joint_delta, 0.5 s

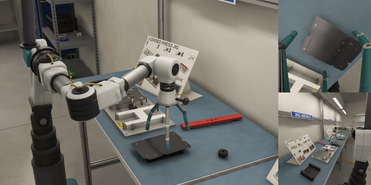R joints 97 89 -86 120 93 -95 -152, 439 -498 922, 0 0 -100, -100 -5 0, 175, tips 0 -97 199, 85 49 199, -85 49 199. Torso joints 292. Base. Camera -158 -1678 1693, 34 85 -40, 92 -39 -3

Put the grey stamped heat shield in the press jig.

R460501476499468556497500t500504500i496498500m502499501 B500500500
